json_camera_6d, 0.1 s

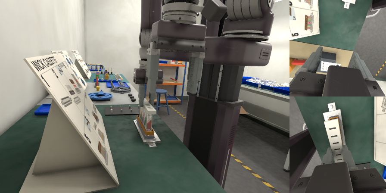R 6 24 627, -6 97 24, -97 0 -24, 28. L 58 -21 361, -7 97 24, 97 0 25, 80. Base. Camera 284, 6 -97 -24
{"right": {"position": [0.006, 0.024, 0.627], "rotation": [0.232, 0.249, -0.940, -0.971, 0.002, -0.239], "gripper": 0.028}, "left": {"position": [0.058, -0.021, 0.361], "rotation": [-0.242, -0.251, 0.937, 0.968, 0.004, 0.251], "gripper": 0.080}, "base": [0.000, 0.000, 0.000]}

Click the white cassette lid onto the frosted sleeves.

{"right": {"position": [0.005, 0.025, 0.626], "rotation": [0.232, 0.248, -0.940, -0.971, 0.003, -0.239], "gripper": 0.000}, "left": {"position": [0.058, -0.021, 0.361], "rotation": [-0.242, -0.250, 0.938, 0.968, 0.003, 0.251], "gripper": 0.080}, "base": [0.000, 0.000, 0.000]}
